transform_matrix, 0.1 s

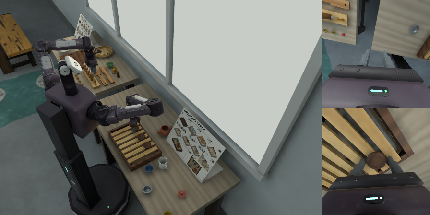R 335 -205 68, 0 0 -100, 87 49 0, 70. L 465 295 314, 0 0 -100, -28 -96 0, 37. Base. Camera -560 -1070 1440, 60 41 -69, 56 -83 -1
right matrix: -0.490 0.871 -0.004 0.335 0.871 0.490 0.003 -0.205 0.004 -0.003 -1.000 0.068; gripper: 0.070
left matrix: 0.959 -0.283 -0.001 0.465 -0.283 -0.959 0.000 0.295 -0.001 0.000 -1.000 0.314; gripper: 0.037
base: 0.000 0.000 0.000

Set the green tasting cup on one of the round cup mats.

right matrix: -0.543 0.840 0.003 0.344 0.840 0.543 0.000 -0.213 -0.001 0.002 -1.000 0.079
left matrix: 0.959 -0.283 -0.001 0.465 -0.283 -0.959 -0.001 0.295 -0.001 0.001 -1.000 0.314
